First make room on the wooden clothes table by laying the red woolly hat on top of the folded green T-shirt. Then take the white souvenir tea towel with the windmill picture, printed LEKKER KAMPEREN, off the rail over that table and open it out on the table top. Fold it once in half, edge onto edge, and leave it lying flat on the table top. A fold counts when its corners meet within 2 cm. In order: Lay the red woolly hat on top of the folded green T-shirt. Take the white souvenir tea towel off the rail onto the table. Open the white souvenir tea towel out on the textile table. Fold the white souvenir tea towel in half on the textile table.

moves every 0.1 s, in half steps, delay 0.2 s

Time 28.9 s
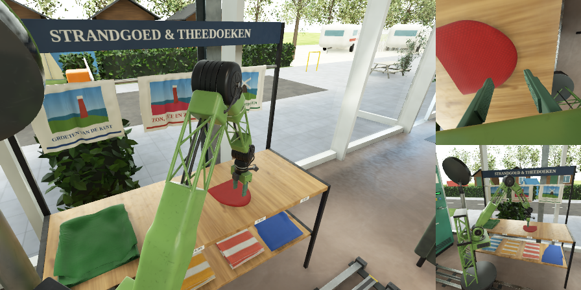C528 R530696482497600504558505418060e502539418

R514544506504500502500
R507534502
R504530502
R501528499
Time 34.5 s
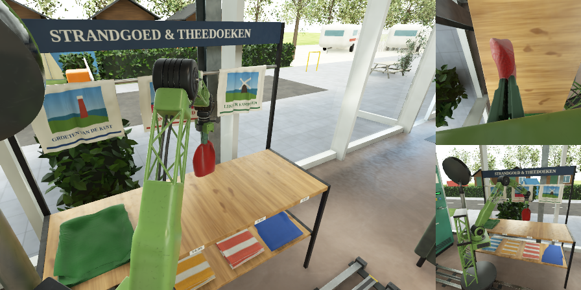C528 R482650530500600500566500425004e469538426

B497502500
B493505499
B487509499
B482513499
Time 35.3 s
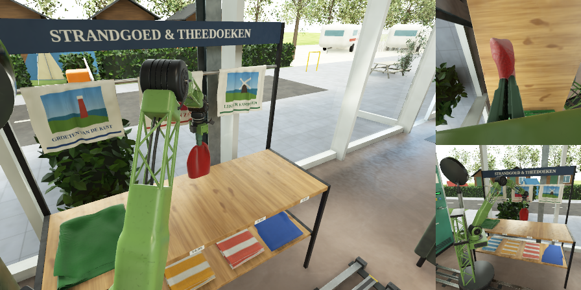C528 R473650524500600500566500425004e461538421

B461529497
B458530497
B454532496
B451535496
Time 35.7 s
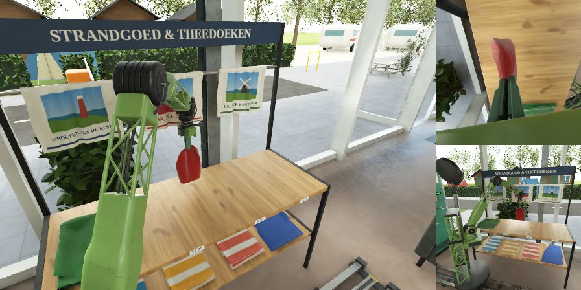C528 R458650514500600500565500424004e446538412

B449537496
B446538496
B444539496
B442540495
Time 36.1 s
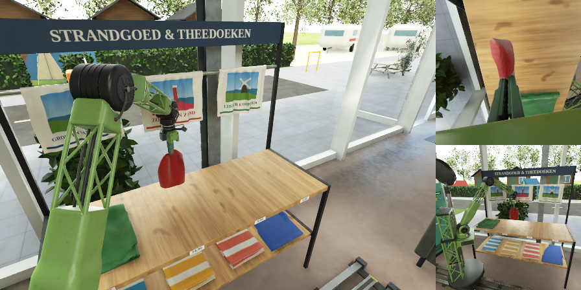C528 R437650500500600500564500423004e425538398

B441541495
B441541495
B440541496
B440541496
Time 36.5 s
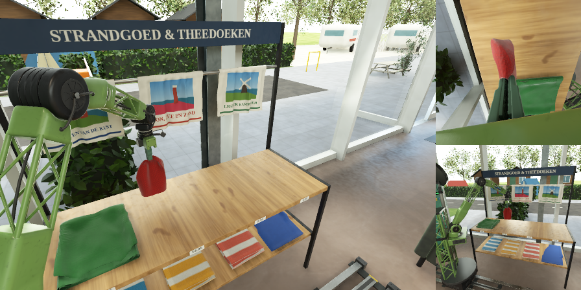C528 R414650484500600500563500422004e400538383

B440540495
B441539495
B443538495
B445536496
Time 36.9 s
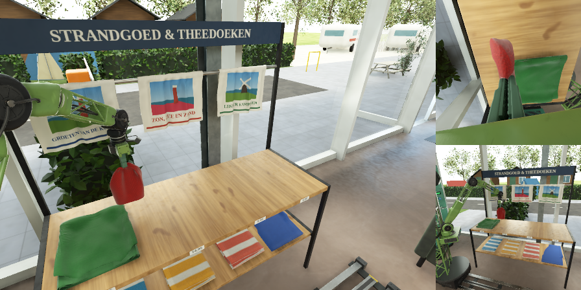C528 R389650468500600500562500422004e373538366

B447534496
B449533496
B452531496
B456528497
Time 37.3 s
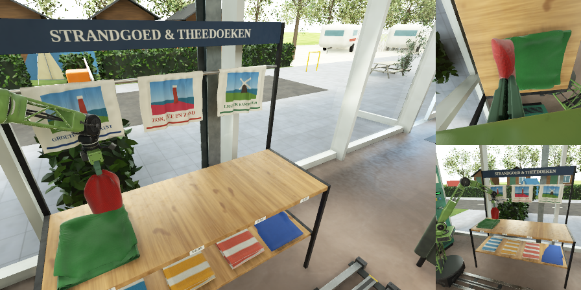C528 R367650453500600500561500421004e349538352

B460525497
B463523497
B467521497
B472518498
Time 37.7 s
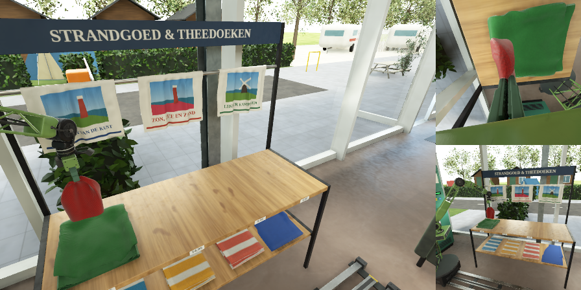C528 R349650441500600500560500420004e330538340

B477514499
B482511499
B487508499
B492505499
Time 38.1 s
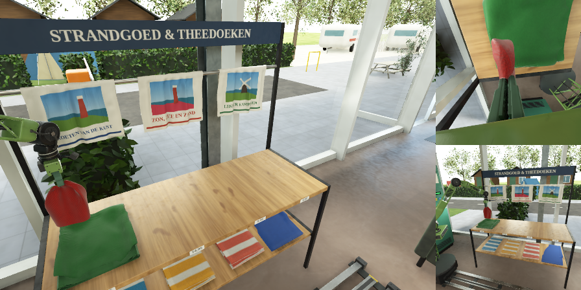C528 R338650434500600500560500420004e318538332

hold
hold
hold
hold
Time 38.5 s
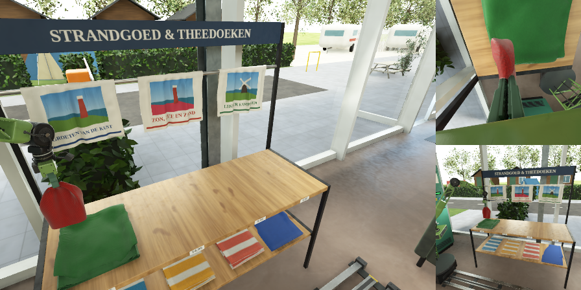C528 R336650432500600500560500420004e314538330

hold
hold
hold
R508522509
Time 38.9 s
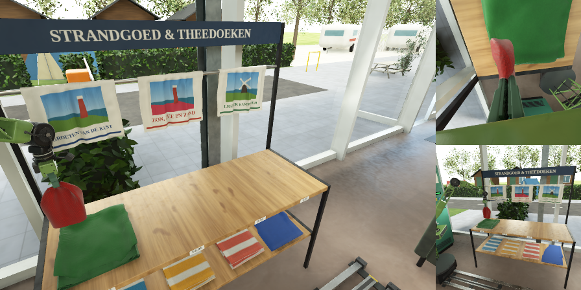C528 R336650432500600500560500420004e314538330

R518546519500502500500
R523562525
R525564521500502500500
R532564505503502500500
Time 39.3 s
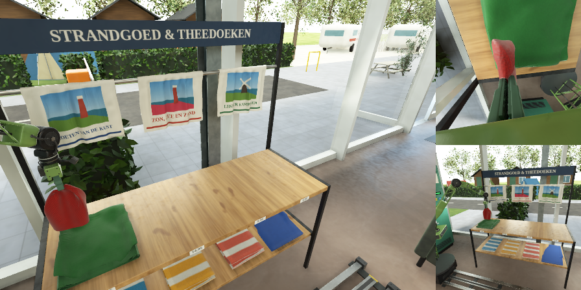C528 R339657435500600500559500419004e316540333

R539564486506502503500
R541550465508502506500
R541544450510500507500
R540544443512500507500
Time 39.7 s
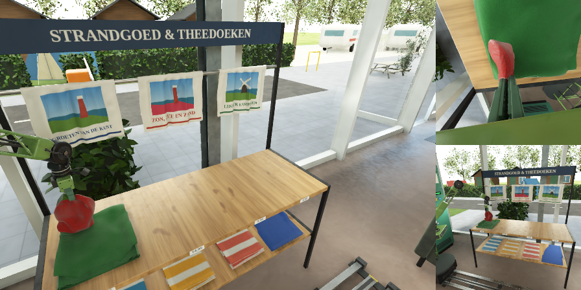C528 R346671434498600503558503419004e321546338

R539546445512500507500
R536550447511500509500
R536554450511500509500
R534556454512500507500
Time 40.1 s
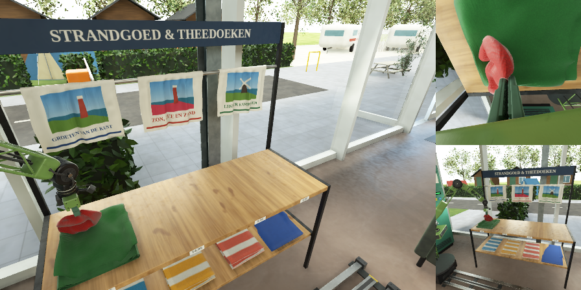C528 R354681422492599511558514420004e329543333

R530556459511500509500
R524552464510502507500
R521548472508502506500
R518546475508500506500
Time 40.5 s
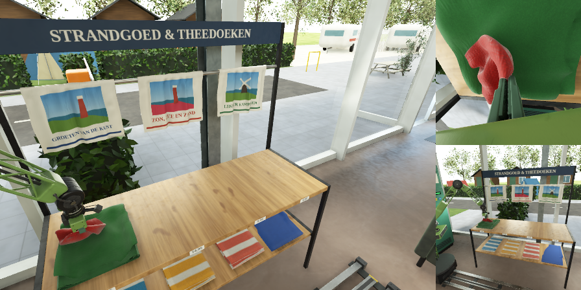C528 R362693413486597520556524421004e338544331

R515546478508500506500
R513542482508500506500
R510536485507500504500
R507522490
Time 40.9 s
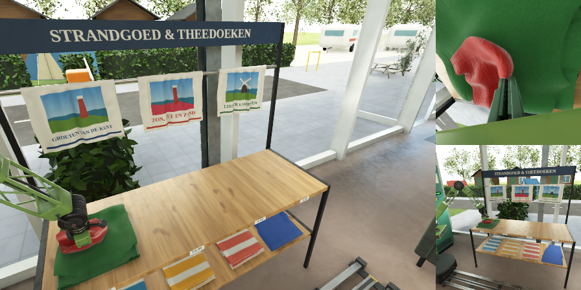C528 R365704407482595526555531422004e345548332

hold
hold
hold
hold
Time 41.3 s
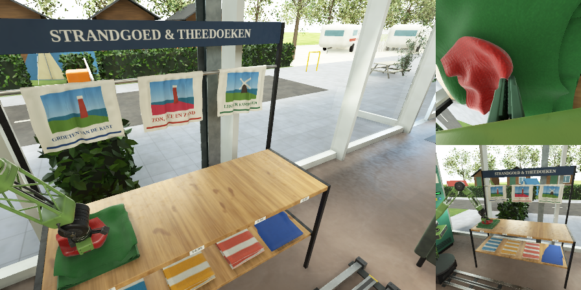C528 R366707406481594528554534423004e349550333

R500494500501500501537
R503488497
R509486489500500500500
R513486482
R519482474
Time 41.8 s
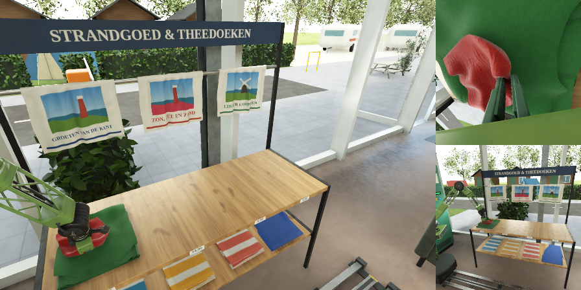C528 R367706405480594528554534423019e349550332

R519472471
R513452479
R503434492
R489424505506500503500
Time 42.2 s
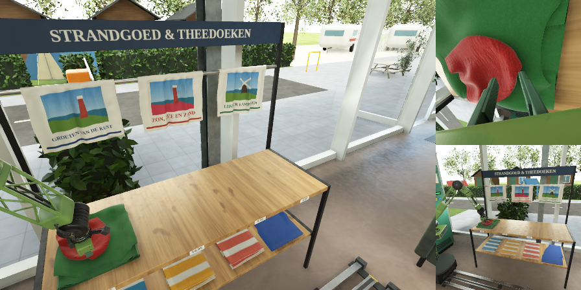C528 R371700400480594528554534423041e350546327

R475424518515502508500
R459432530522506512500
R448440535528506515500
R442446538531506515500
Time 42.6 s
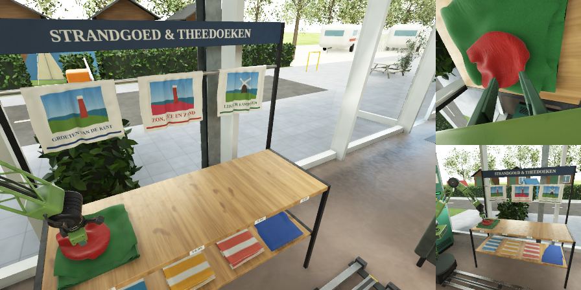C528 R367684402477591535552542426041e345538318

R445444538532508517500
R444442539532508517500
R444442539532508517500
R441438539533508518500
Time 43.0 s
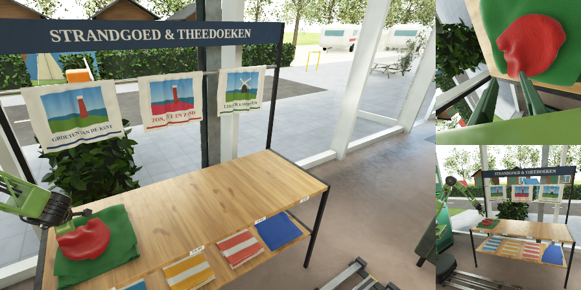C528 R355672410470577556542563435041e339533312

R442438538535508517500
R444438536535508517500
R444438536533506518500
R446438536533508518500
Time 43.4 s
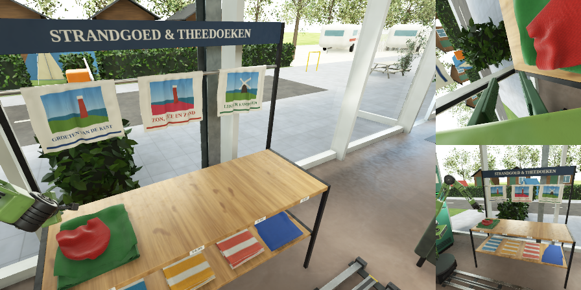C528 R342658418466557575529582451041e334529310

R446436536535508517500
R444436534533508515500
R444438534532508517500
R448438532532506517500
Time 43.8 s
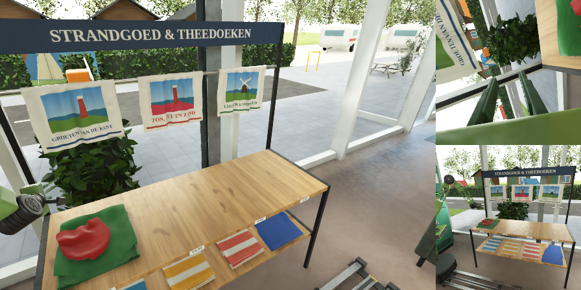C528 R330644426465532588516595472041e328528311

R451444530531506515500
R460454524524506514500
R470466517518504511500
R483480508511502506500
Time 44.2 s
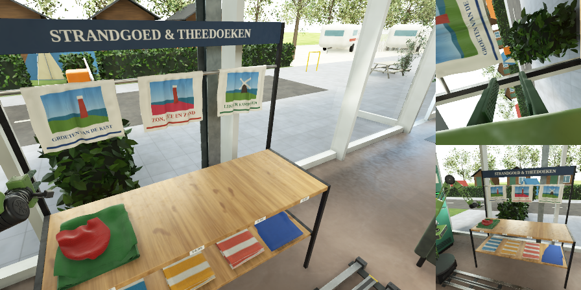C528 R319631433468508594504600493041e321529314

R494494503506500503500
hold
hold
hold
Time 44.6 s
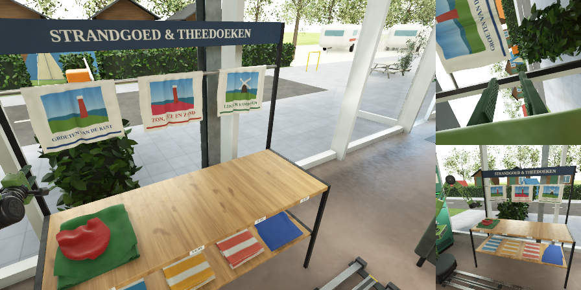C528 R316628434469500595500600500041e318529316

B502498500
B507496499
B512493498
B517489497
B523486497
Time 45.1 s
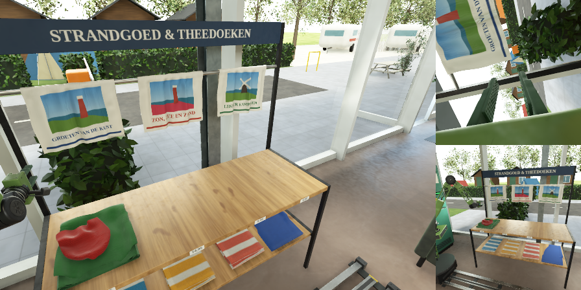C528 R317628435469500595500600500041e320530317

B528483496
B533480495
R500500500 B537478495
B542475495
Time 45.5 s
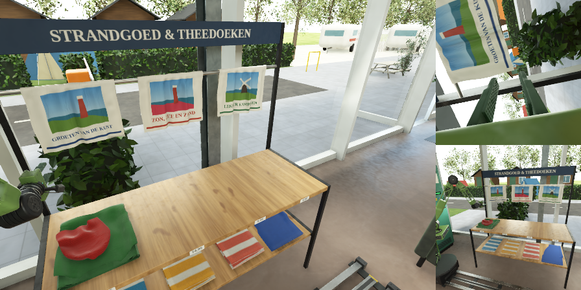C528 R329628440470500595500600500041e330530322

B546473494
B550471493
B552470492
B555468492
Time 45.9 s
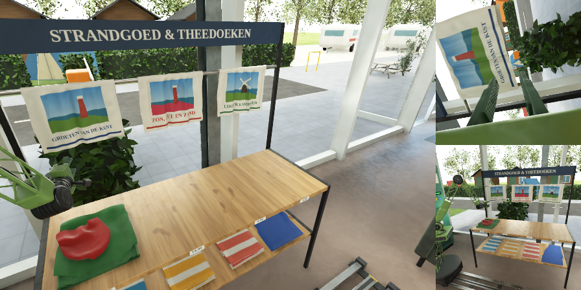C528 R351628450471500596500600500041e350530332

B558467492
B561467492
B562466491
B563466491
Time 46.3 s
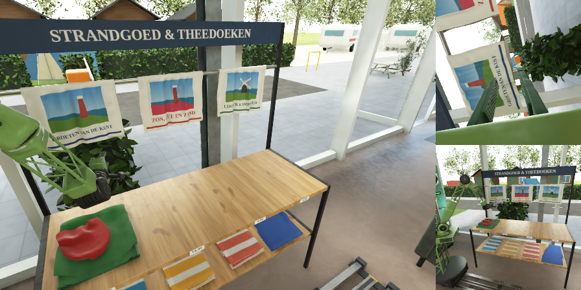C528 R381628463474500596500600500041e377530345

B564467491
B564467491
B564467491
B563468492
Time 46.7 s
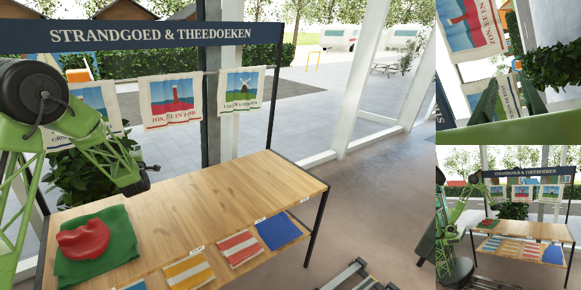C528 R414628478476500597500600500041e407530360

B562470492
B560471492
B557472492
B555475493
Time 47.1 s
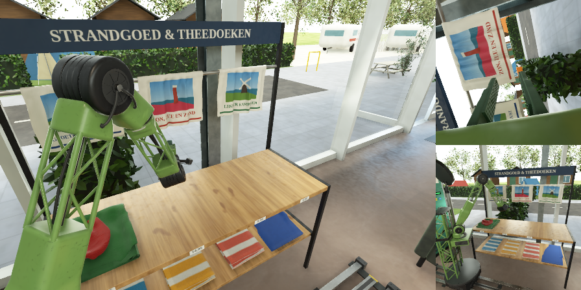C528 R447628492479500598500600500041e437530374

B552477493
B547478494
B543480494
B539483495
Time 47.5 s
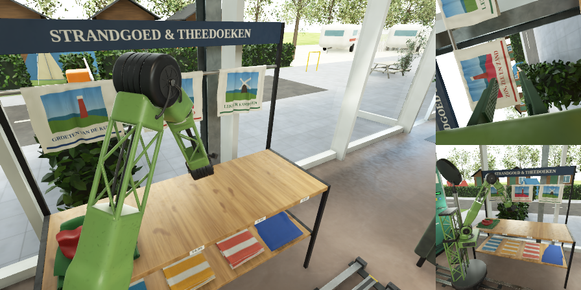C528 R475628504481500598500600500041e462530387

B534485495
B529487496
B524490497
B518493498
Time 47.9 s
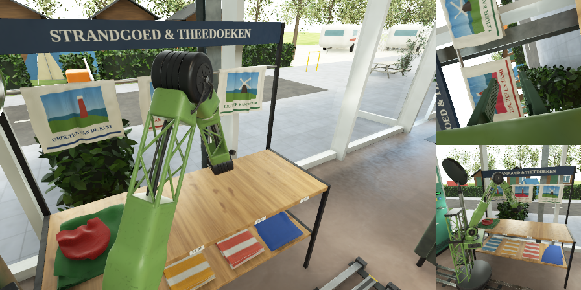C528 R495628513483500598500600500041e480530395

B512495498
B506497499
hold
hold
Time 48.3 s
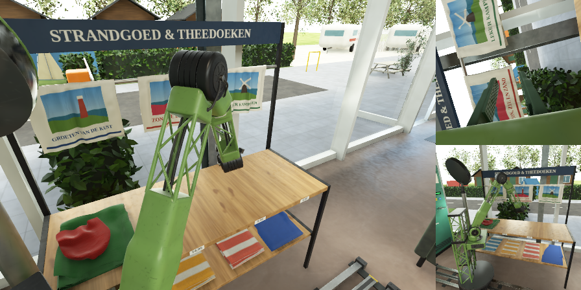C528 R504628517483500599500600500041e489530399

hold
hold
hold
R509504522504498502500
R520510547508496503500
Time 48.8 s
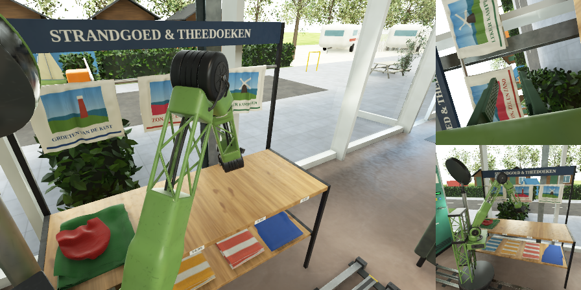C528 R505628517483500599500600500041e489530400

R529518572511494503500
R531516580514492503500
R535520587515490505500
R538520590515492505500
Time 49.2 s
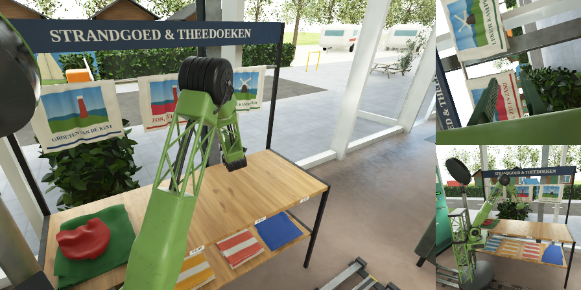C528 R509630526481494598498600505041e494536408

R538520590515492505500
R538520590517492506500
R539520592517492506500
R538520590517492506500
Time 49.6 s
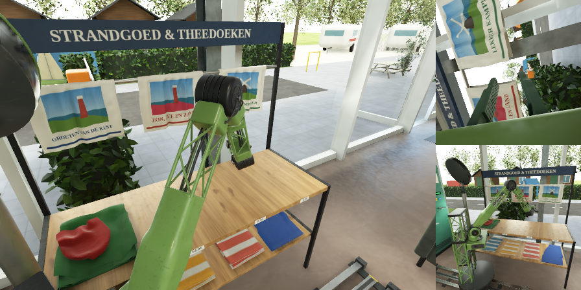C528 R516634546474483595494598516041e503551425

R540520589517492506500
R541520590515492505500
R539518592515492505500
R538520590517492506500
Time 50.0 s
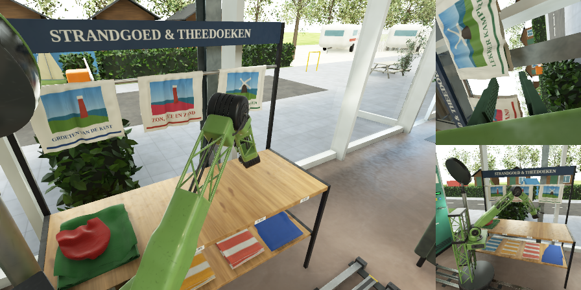C528 R525638566469470590488595528041e511570441

R538522590517492506500
R538518588515492505500
R531512583515492505500
R521506579515494505500
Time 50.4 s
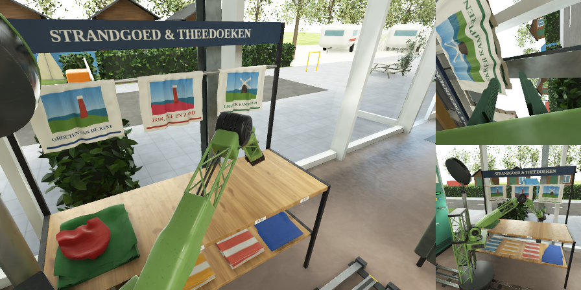C528 R533643586464459584482591538041e517594455

R509498571515494508500
R498488562517494509500
R491482558515496508500
R487480556514496509500
